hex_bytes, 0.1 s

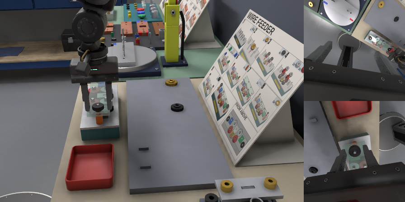R -142 405 749, 0 100 0, -99 0 -11, 44. L -174 57 1118, 0 100 0, 38 0 -93, 110. Camera 504, -1 47 88, 100 2 0

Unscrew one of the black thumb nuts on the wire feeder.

7F680380E80080080092F800800800800800800000
